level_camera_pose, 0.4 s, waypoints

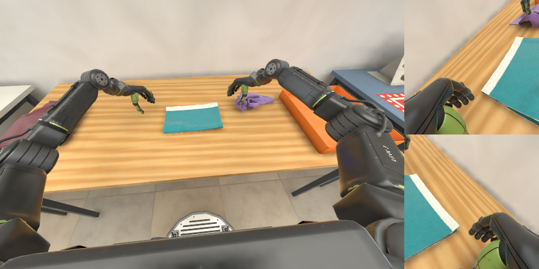R 166 426 566, -21 98 -5, -55 -8 83, 62, tips 15 9 125, 21 85 125, 4 85 126, -12 87 122, -27 88 109. L -268 433 515, 20 98 -3, -44 7 -90, 63, tips 15 -8 124, 21 -86 125, 4 -85 125, -13 -86 122, -28 -88 109. Base. Head -5 52. Camera 526, 0 79 61, 100 0 0
R541607392479598495445492583062t500500500i500500500m500500500r500500500l500500500 L433608379520598497456507410063t500500500i500500500m500500500r500500500l500500500 B500500500 E500500

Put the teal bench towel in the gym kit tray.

R534609392482598497454495589059t500499500i500500499m500501499r500498500l500498500 L440611382517599499466505406056t500494500i500504500m500502500r500502500l500502500 B501500500
